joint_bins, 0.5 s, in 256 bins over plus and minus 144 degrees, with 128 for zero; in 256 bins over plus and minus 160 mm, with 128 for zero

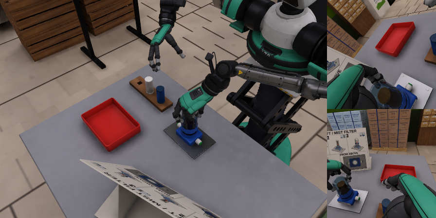R joints 62 92 -41 132 -82 46 -125, 450 -186 192, 0 64 -77, 100 0 0, 96, tips 15 -12 123, 21 106 124, 4 106 125, -13 107 122, -28 104 102. L joints 123 36 -108 111 75 -58 60, 520 22 119, -1 0 -100, -92 38 0, 48, tips 15 -14 124, 24 -77 125, 6 -77 125, -10 -42 56, -22 -42 51. Torso joints 205. Base. Camera 904 468 809, -36 -57 -74, -82 57 -5

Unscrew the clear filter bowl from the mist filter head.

128 128 128 128 128 128 128 255 128 128 128 128 128 128 128 128 128 128 128 128 128 128 128 130 122 127 128 126 118 149 87 128 128 128 128 128 128 128 128 128 128 128 128 128 128 128 127 128 128 128
